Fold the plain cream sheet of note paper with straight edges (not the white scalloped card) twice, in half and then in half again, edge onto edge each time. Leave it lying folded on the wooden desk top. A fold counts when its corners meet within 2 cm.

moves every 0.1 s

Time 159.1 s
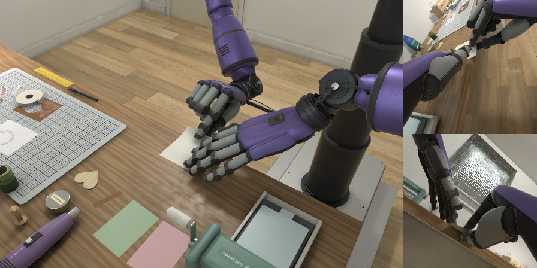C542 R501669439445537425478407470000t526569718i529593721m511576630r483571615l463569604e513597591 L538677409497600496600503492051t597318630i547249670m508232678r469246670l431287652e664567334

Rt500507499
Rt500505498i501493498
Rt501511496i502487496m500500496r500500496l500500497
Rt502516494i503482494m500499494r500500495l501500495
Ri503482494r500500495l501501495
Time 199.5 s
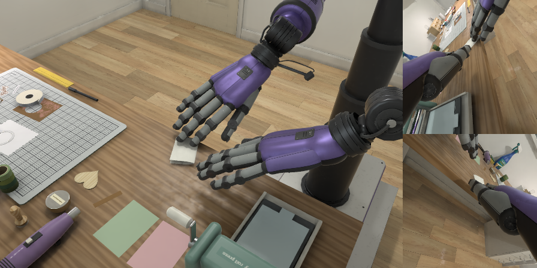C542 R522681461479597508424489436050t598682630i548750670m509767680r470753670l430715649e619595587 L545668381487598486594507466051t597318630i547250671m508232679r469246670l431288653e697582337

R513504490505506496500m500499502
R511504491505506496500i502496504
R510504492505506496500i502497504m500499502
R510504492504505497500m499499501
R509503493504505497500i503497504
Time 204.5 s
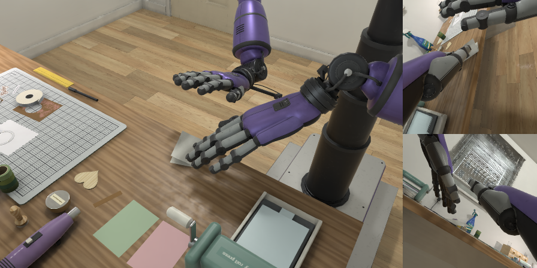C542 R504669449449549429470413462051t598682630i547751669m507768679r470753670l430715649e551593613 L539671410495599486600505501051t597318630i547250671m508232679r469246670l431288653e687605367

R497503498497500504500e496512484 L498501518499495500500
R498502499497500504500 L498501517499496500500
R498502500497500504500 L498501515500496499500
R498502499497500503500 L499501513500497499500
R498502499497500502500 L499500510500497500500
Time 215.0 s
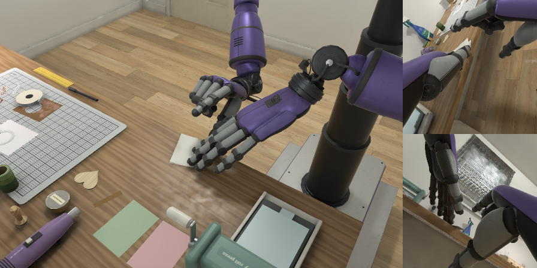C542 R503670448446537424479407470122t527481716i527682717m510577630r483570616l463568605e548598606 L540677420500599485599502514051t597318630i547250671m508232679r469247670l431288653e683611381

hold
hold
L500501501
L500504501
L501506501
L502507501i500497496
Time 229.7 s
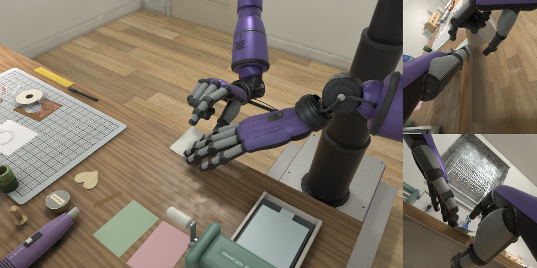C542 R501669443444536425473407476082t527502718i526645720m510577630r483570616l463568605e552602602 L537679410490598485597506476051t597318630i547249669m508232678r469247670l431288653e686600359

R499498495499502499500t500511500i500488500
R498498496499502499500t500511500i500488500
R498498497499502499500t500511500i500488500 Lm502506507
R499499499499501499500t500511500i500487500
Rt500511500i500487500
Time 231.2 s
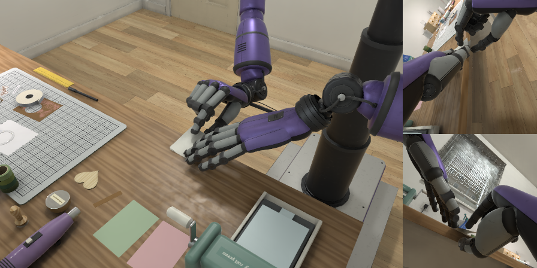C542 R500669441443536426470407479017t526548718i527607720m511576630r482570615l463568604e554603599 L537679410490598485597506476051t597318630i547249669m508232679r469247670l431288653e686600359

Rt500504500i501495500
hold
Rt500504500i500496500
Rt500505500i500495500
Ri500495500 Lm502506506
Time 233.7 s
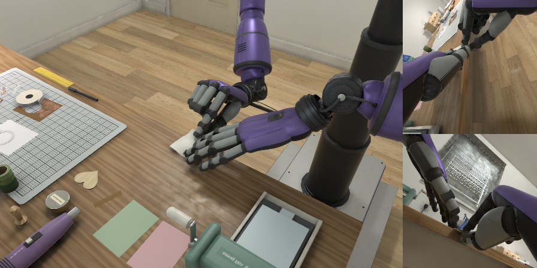C542 R500669441443536426470407479000t526564719i529590720m511576615r483571603l462571593e554603599 L537679410490598485597506476052t597318630i547249669m508232679r469247670l431288653e686600359

R500500500m500501496r500502496l500501497
Rm500502497l500502497
Rm500502498r499503498
hold
Rr499503499
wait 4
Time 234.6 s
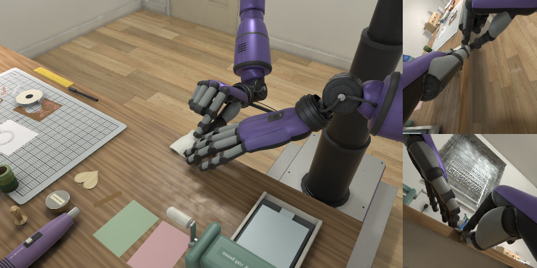C542 R500669441443536426470407479000t526564719i529589720m511579610r482575598l461573589e554603599 L537679410490598485597506476052t597318630i547249669m508232679r469247670l431288653e686600359

hold
hold
Lm501506506
hold
hold
hold
hold
Lm502506507
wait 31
Lm503506507
hold
hold
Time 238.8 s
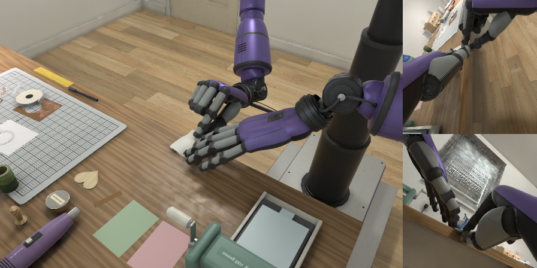C542 R500669441443536426470407479000t526564719i529589720m511579610r482575598l461573589e554603599 L537679410490598486597506476052t597318630i547249669m508232679r469247670l431288653e686600359

hold
Lm502506507
hold
hold
hold
Lm502506506
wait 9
Lm501506507
hold
hold
hold
hold
hold
Lm502506506
hold
R500499500501500499500 L502504501
R499497499503500497500 L502503501500500494500
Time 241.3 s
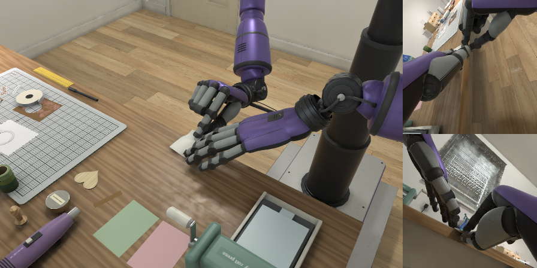C542 R500669441443536426469407478000t526564719i529589720m511579610r482575598l461573589e554603599 L537679410490598485597506476051t597318630i547249669m508232678r469247670l431288653e686600359

R499495499505500495500 L503502501501500493500
R498493499506500495500 L503500501503500493500
R499493499506500495500 L502499501503501493500
R499493499506500494500e511497506 L502498499503502492500
R499493500507501494500 L502499497503503493500m502506507
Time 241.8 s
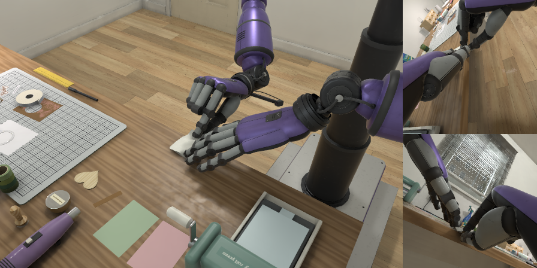C542 R499667440447549431461413469000t526564719i529589720m511579610r482575598l461573589e557599606 L537678410494599490597503475052t597318630i546249669m507232678r469247670l431288653e683598357

R499492499507501494500 L501500495502504493500
R499492499508500494500 L501501492501506494500
R499492498508500494500 L500502490500507495500
R498492498508501494500 L500504490500508496500
R499493498508501494500 L500504489500508496500m503505506
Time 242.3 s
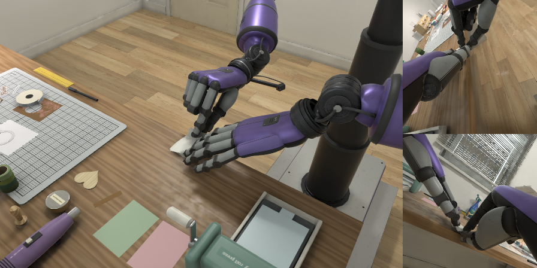C542 R498665439456568442449428454000t525564719i529590720m511579610r482575598l461573589e571596610 L536677406496600493594501465051t597318630i546249669m506233679r469247670l431288653e680592350

R498493499507501495500e540508482 L500503489500508496500
R498494499506501496500e524508483 L499502490499507496500
R498493498505501497500e503509487 L499502491499506496500m504505505
R498494498504501497500 L499503492499506496500
R498494498506501496500 L499504491499506496500m503504504
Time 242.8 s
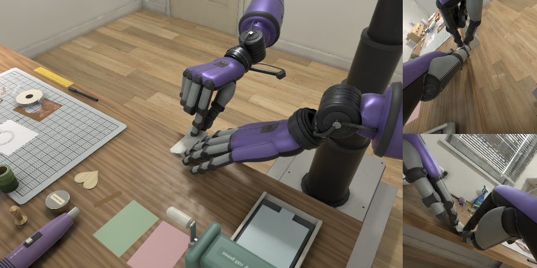C542 R498663438463579451442440445000t525564719i529590720m511579610r482575598l461573589e581596607 L535677400496600494589501454051t597318630i547249669m508232679r469247670l431288653e678585344

R497494497508500494500 L498504490499507496500
R498495496510500493500 L497504489499509496500
R498496496511499492500 L496503489499509496500m502504505
R498496496511499492500 L496503490498508496500
R496495496511499492500 L496503491498507496500e474484496
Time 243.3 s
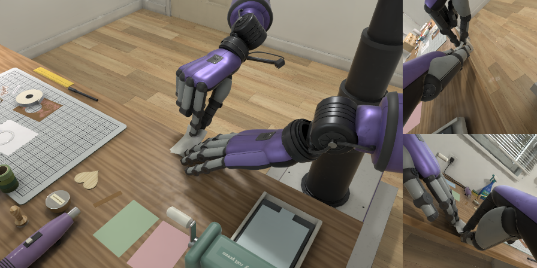C542 R497661437474591467435458437000t525564719i529590720m511579610r482575598l461573589e553598607 L532677394494600495581501442051t597318630i547249669m508232679r469247670l431287653e673579340

R496495495511499492500 L497503493498506496500
R496495494511499491500 L498502494498505496500
R496496495511499492500 L499502497498503496500
R496495495510499492500e455511463 L500502499498502496500
R496495495510499492500
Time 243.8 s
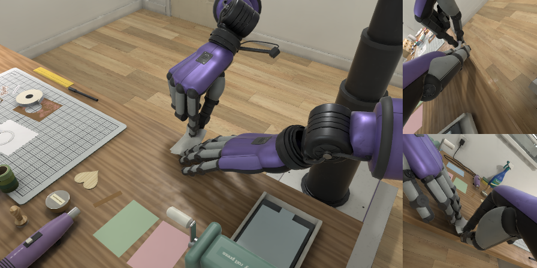C542 R496660435488598485431481431000t525564719i529590720m511579610r482575598l461573589e531601596 L530677391495600495577501436051t597318630i547249669m508232679r469247670l431287653e670576338

R495496495510500493500
R495496495509500493500
R496496496509500493500 Lm501504504
R495497496508500494500
R495498496508500495500
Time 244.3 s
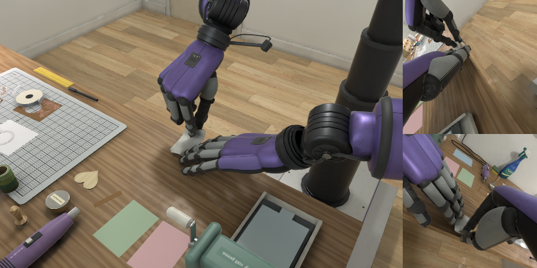C542 R495659434500600501430501429000t525564719i529590720m511579610r482575598l461573589e519605581 L530677391495600495577501436051t597318630i547249669m509232679r469247670l431287653e669576338

R496498496507500495500
R497497496506500495500 Lm500503504
R497498497504501497500
R498499499502501499500
hold
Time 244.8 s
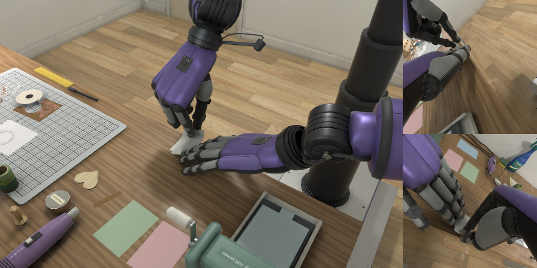C542 R494658433508599511430513429000t525564719i529590720m511579610r482575598l461573589e515607571 L530677391495600495577501436052t597318630i547249669m508231678r469247670l431287653e669576338

Lm500504504
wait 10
Lm501504505
hold
hold
hold
hold
Lm501504504
hold
hold
hold
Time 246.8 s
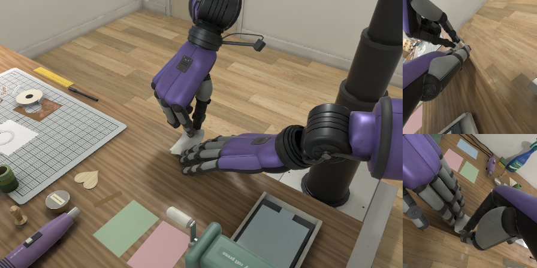C542 R494658433507599510430512430000t525564719i529590720m511579610r482575598l461573589e515607571 L530677391495600495577501436052t597318630i547249669m508232678r469247670l431287653e669576338

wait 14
Lm502504505
hold
hold
Lm501504505
hold
hold
hold
hold
Lm501504504
hold
hold
hold
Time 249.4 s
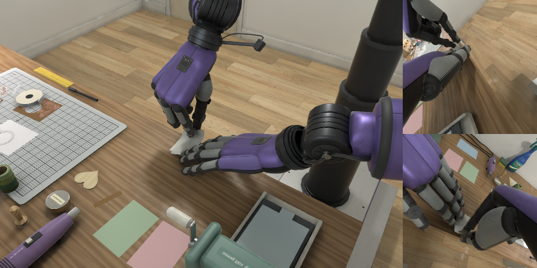C542 R494658433507599510430512430000t525564719i529590720m511579610r482575598l461573589e515607572 L530677391495600495577501436052t597318630i547249669m508232678r469247670l431287653e669576338

Lm500504504
hold
hold
hold
hold
hold
hold
hold
hold
Lm501504505
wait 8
R499499500502500498500
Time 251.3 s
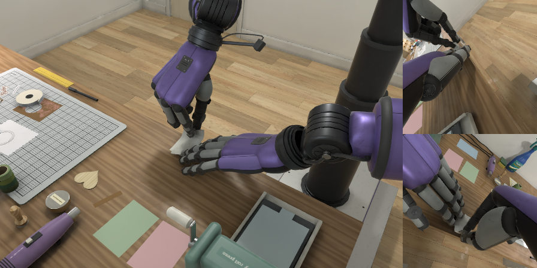C542 R494658433507599510430512430000t525564719i529590720m511579610r482575598l461573589e515607571 L530677391495600495577501436052t597318630i547249669m507232678r469247670l431287653e669576338

R498499499504501497500
R497499497505502496500 Lm502504505
R498500497506502495500
R497499497506502495500
R497499496507502495500
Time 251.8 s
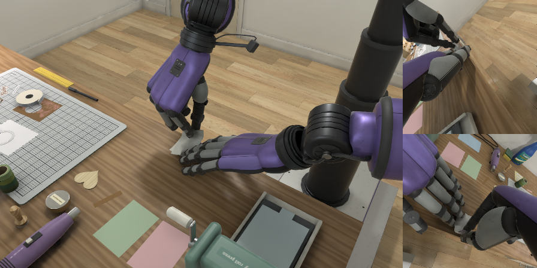C542 R493658432515597519429524433000t525564719i529590720m511579610r482575598l461573589e512609562 L530677391495600495577501436052t597318630i547249669m508232679r469247670l431287653e669576338

R497499496507502494500 Lm501504504
R497499495508502494500
R496500496508502494500
R495501496508502494500
R495500496508502494500
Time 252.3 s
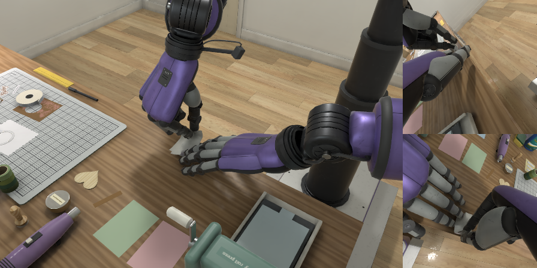C542 R492658431528591531431541441000t525564719i529590720m511579610r482575598l461573589e508610547 L530677391495600495577501436052t597318630i547249669m508232678r469247670l431287653e669576338

R496500495508502494500
R496500495507501494500
R496500494507501494500
R495501495506502495500
R495501495506502495500e489493469
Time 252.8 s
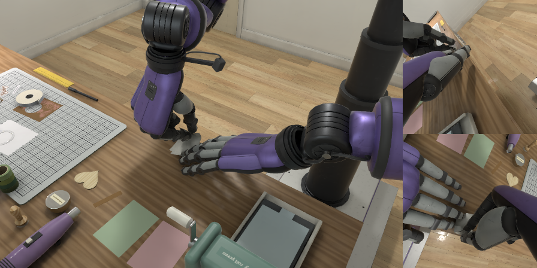C542 R490658429540582542435557450000t525564719i529590720m511579610r482575598l461573589e505609532 L530677391495600495577501436052t597318630i547249669m508232678r469247670l431287653e669576338

R496501496505501495500e486491472 Lm500504504
R496500495505501496500e484489475
R497501497504501496500e484490478
R497500497503501497500t502518495e486490482
Lm501504505
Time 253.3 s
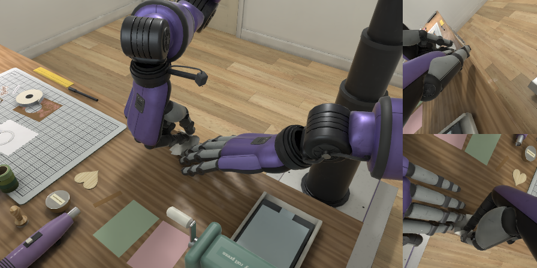C542 R489659427548572550441568457000t525565719i529590720m511579610r482575598l461573589e498605523 L530677391495600495577501436052t597318630i547249669m507231678r469247670l431287653e669576338

hold
hold
Lm501504505
hold
hold
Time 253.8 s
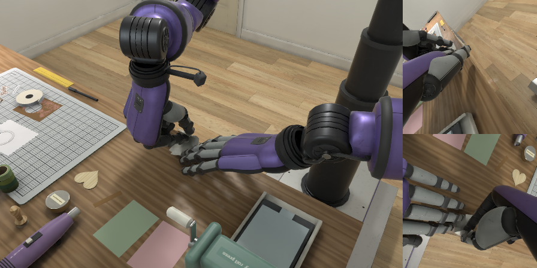C542 R488658427548573549440568457000t525565719i529590720m511579610r482575598l461573589e497605524 L530677391495600495577501436052t597318630i547249669m507232679r469247670l431287652e669575338

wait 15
Lm502504504
hold
hold
hold
hold
hold
hold
Lm501504505
hold
hold
hold
hold
hold
hold
hold
R499500499e493495490
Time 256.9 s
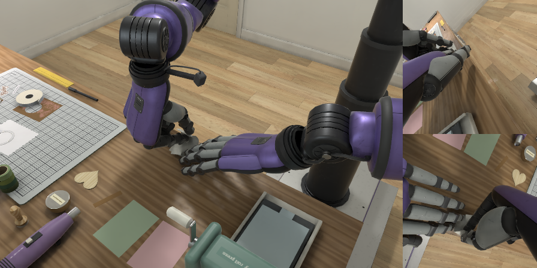C542 R488659427548573549440568457000t525565719i529590720m511579610r482575598l461573589e497605524 L530677391495600495577501436052t597318630i547249669m508232678r469247670l431287652e669575338

R498500498499500500500e489493492
R497500497498500501500e488492493 Lm500504504
R498501497e489492494
R498501498498500501500e489492494
R498501498e490493494
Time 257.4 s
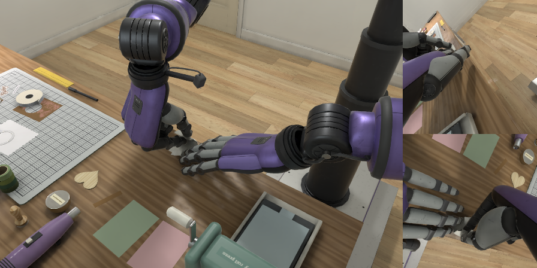C542 R487659425546575548440566456000t525565719i529590720m511579610r482575598l461573589e492601525 L530677391495600495577501436052t597318630i547249669m507232678r469247670l431287652e669575338

R499500499
R500500500499501500500
Lm501504505
hold
Lm502504505
hold
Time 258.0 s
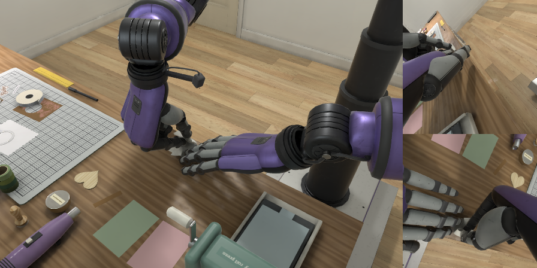C542 R487660424547575547439566455000t525565719i529590720m511579610r482575598l461573589e491601526 L530677391495600495577501436052t597318630i547249669m507232678r469247670l431287652e669576338

hold
hold
R500499500498500502500t502516495i502487496m500500501r500500501l501499501
R500498500496500503500t502508497i500501500m500501506r500499503l502497504
R500499501494500504500t502500499i499508500m500495512r500498509l502496512
R500500501493500505500t502497499i498517502m500500513r500497510l501497508
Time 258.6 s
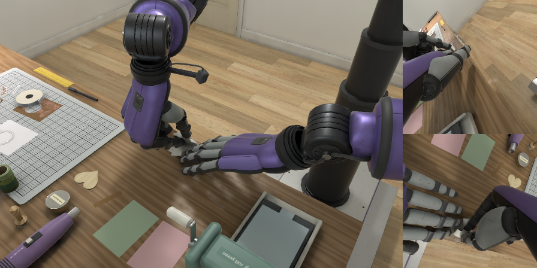C542 R486660424543579543437561452000t525565718i529592720m511578616r482574603l462570594e491601530 L530677391495600495577501436052t597318630i547249669m508231678r469247670l431287652e669576338

R501500501493500505500i497519501m499500511l500499505
R500498500493501505500i499507499r500500503l500500503
R500499501493501504500t500499500i500499498m500500503r500500504 Lm501504504
R500499501493500504500i501496499m500499502l501500503 Ll500499499
R501500501494500504500i500499500r500500503l501500503
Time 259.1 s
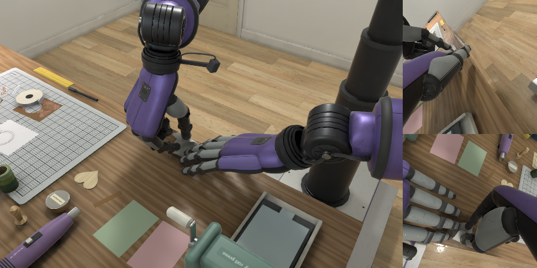C542 R485660423535588532432548445003t527561718i528603719m511578628r482572612l462569601e493602540 L530677391495600495577501436052t597318630i547249669m508232678r469247670l431287652e669576338

R501499501495500503500m500499502r500499503 Ll500499498
Rm500499501l500499502 Ll500499498
Ll500500499
Rr500499501 Ll499496495
hold
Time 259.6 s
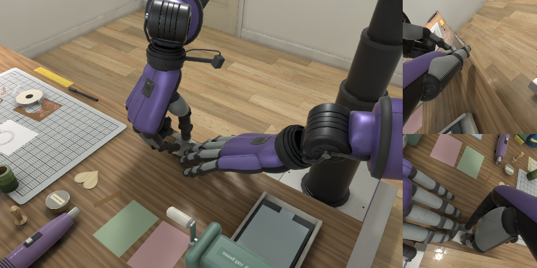C542 R485660423533590528430543443002t527561718i528602719m511576630r483571615l462568604e494602544 L530677391495600495577501436052t597318630i547249669m508232678r469247670l431290656e669576338

R500499501500500501500t500495500i499505500
R500499501498500502500t500490500i499510500
R500499501496500503500 Ll499497496
R500499501494500504500
R499499501494500504500 Lm501505505
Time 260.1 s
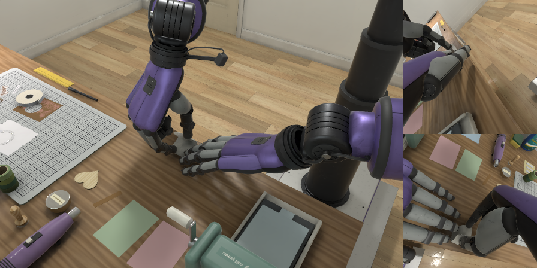C542 R485660422530592525429539441015t526552718i527611719m511577630r483570616l462568604e495602547 L530677391495600495577501436052t597318630i547249669m508231678r469247670l431288653e669576338

R500500501493500505500
R500499501492500505500
R501498502492500505500
R500498502492501505500 Lm501504506
R500500501492501505500
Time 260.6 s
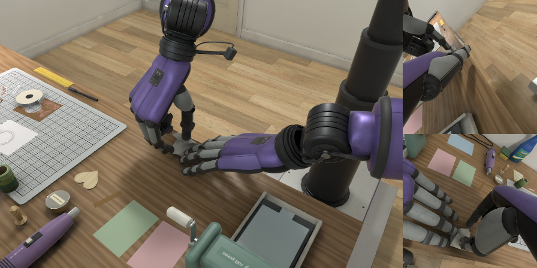C542 R483659421520597511426522437016t526551718i527611719m511577630r483570616l462568604e498602558 L530677391495600495577501436052t597318630i547249669m507232678r469247670l431288653e669575338

R500501501492500505500e505499512
R500500502493500505500
R500500502493500505500
R501500501494500504500
R501500501495501504500
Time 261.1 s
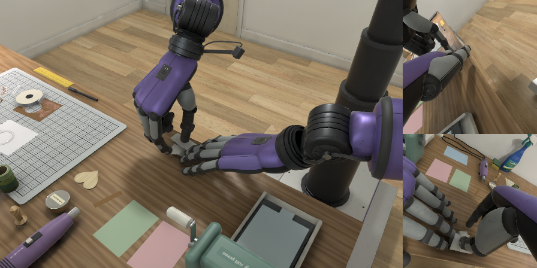C542 R483659421511599498425507434017t526551718i527611719m511577630r483570616l462568604e502601569 L530677391495600495577501436052t597318630i547249669m508232679r469247670l431288653e669575338

R500500501497501502500
Lm501504504
hold
hold
hold
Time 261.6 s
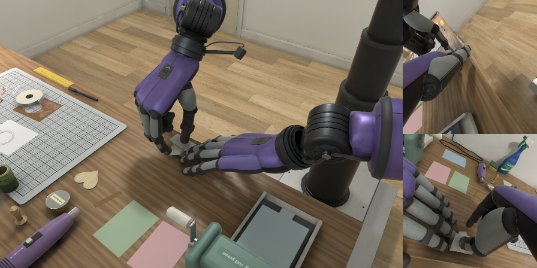C542 R482660421509599496424504435017t526551718i527611719m511577630r483570616l462568604e503601571 L530677391495600495577501436052t597318630i547249669m508232678r469247670l431288653e669575338

Rt500501500
hold
R501499501499500501500 Lm501505504
R501499500
R502500500498500501500
R502500500498500501500
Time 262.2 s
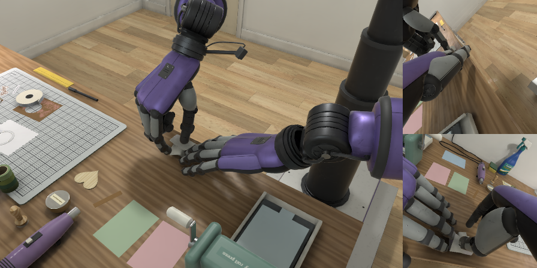C542 R483659420508599494424503435016t526552718i527611719m511577630r483570616l462568604e504602571 L530677391495600495577501436051t597318630i547249669m508232678r469247670l431288653e669575338

R502499500498500502500
R502499500498500502500 Lm501504505
R502500500498500501500
L502501500499500499500m501504506
Rt500499500 L502499501
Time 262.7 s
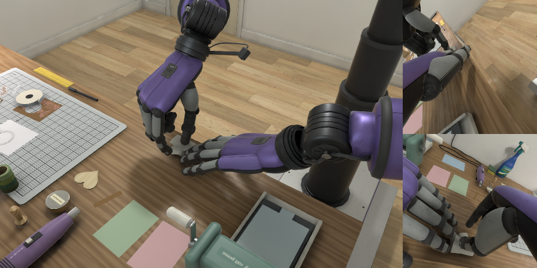C542 R483659420506599491424499435016t526552718i527611719m511577630r483570616l462568604e506602573 L530677391495600495577501436051t597318630i547249669m508233679r469247670l431288653e670576338

L502498501499500500500
L502497501499500500500
L502497501500500500500m500501501
L502497500m500499499
L503498499m499497496
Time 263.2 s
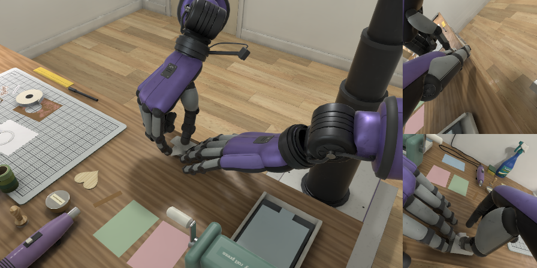C542 R483659419506599491424499435017t526551718i527611719m511577630r483570616l462568604e506602573 L530675391493600496577502436050t597318630i547249669m508235683r469247670l431288653e671576337

L505498499m499497496
L507498498
L508498496m500499499
L508498496
L507498497
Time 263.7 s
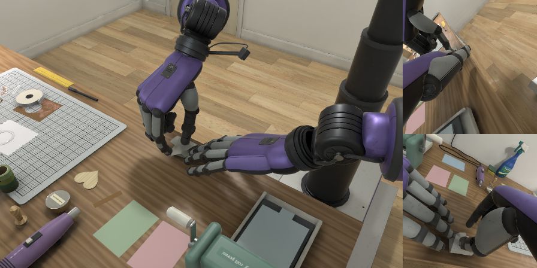C542 R483659419506599491424499435017t526551718i527611719m511577630r483570616l462568604e506602573 L533675389493600495577502436051t597318630i547249669m508232679r469247670l431288653e674575336

L507499497
L507499499500499499500
R501500501 L507497503499497500500
R501501502499500501500 L507495507499495500500
L507494509498495500500
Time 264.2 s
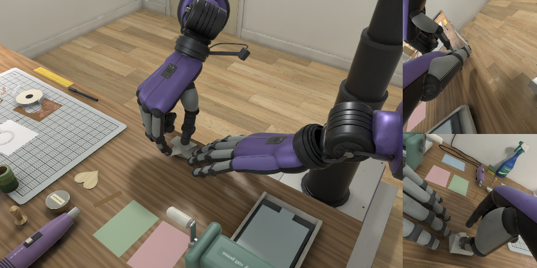C542 R483660419506599491424498435017t526551718i527611719m511577630r483570616l462568604e506602574 L537673389493600495580502440051t597318630i547249669m508232679r469247670l431288653e679576335

R501501502498500501500 L507494509498495501500
R501501502498500501500 L507494510498494501500
R502502502498500502500t500501500 L509495510499494501500e505506503
R502501502498500502500 L509496512498494501500
R501502501498500501500 L508499512498494501500
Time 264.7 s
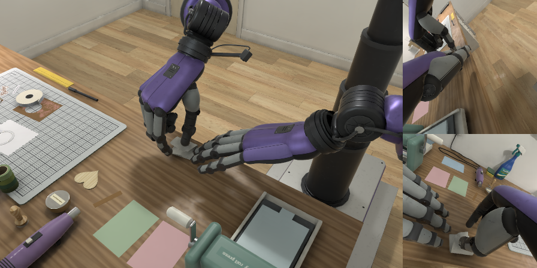C542 R483660420504599488425495435016t526552718i527611719m511577630r483570616l462568604e508602576 L540671393492599491587503450051t597318630i547249669m508232679r469247670l431288653e685581337

R501501501498500501500 L507500514498494500500
R501502502 L505500514498493500500
R501501502498501501500t500499500 L502499515498493501500
R500501502498500501500 L502500515498494501500
L502500515497494501500
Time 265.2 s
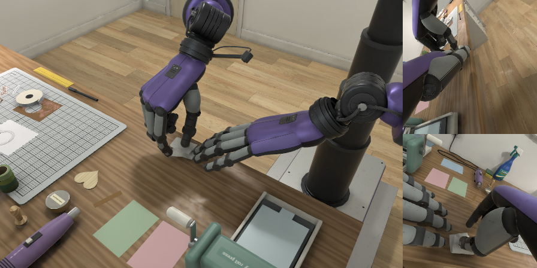C542 R483661420502599485425492435016t526552718i527611719m511577630r483570616l462568604e510602579 L542671399492599488593503464051t597318630i547249669m508232679r469247670l431288653e689590346

R500501501499500501500 L501500515497494501500
L500499516498494501500
L499499515498494501500e491508512
L499500514497495500500
L498500514497496500500
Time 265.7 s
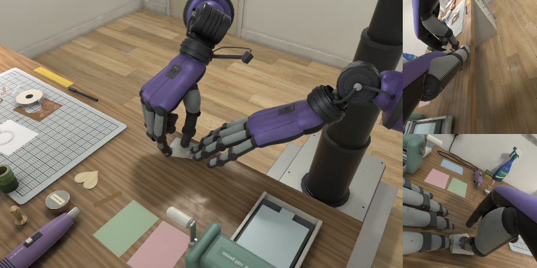C542 R483662420501599484425491435016t526551718i527611719m511577630r483570616l462568604e510602579 L542671406492598484597504477051t597318630i547249669m508232679r469247670l431288653e689597355

L498500513498497500500
L499500510499498501500
hold
hold
hold
